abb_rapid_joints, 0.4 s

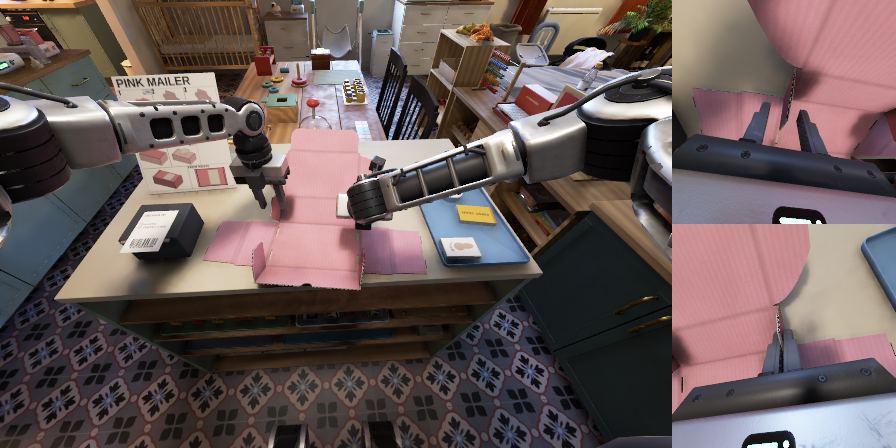R joints 92 19 -122 99 42 -64 109, 529 -76 52, 63 -6 -77, -10 -100 0, 2. L joints 89 22 -108 63 103 -73 30, 550 139 68, -5 -7 -100, -14 -99 8, 38. Torso joints 448. Base. Camera 118 -2 479, 66 -2 -75, -3 -100 0
T_ROB_R: MoveAbsJ [92.3,19.1,-121.8,99.4,42.0,-64.1,108.5], vmax, fine, tool0;
T_ROB_R: g_MoveTo 2.3;
T_ROB_L: MoveAbsJ [89.5,21.9,-107.8,62.7,103.0,-73.3,30.2], vmax, fine, tool0;
T_ROB_L: g_MoveTo 38.3;
Set_torso [448.3];
Set_base [0.0,0.0,0.0];

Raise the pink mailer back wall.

T_ROB_R: MoveAbsJ [92.2,19.0,-121.9,99.5,41.2,-64.3,109.0], vmax, fine, tool0;
T_ROB_R: g_MoveTo 0.3;
T_ROB_L: MoveAbsJ [89.7,23.6,-107.6,65.6,100.0,-68.6,31.5], vmax, fine, tool0;
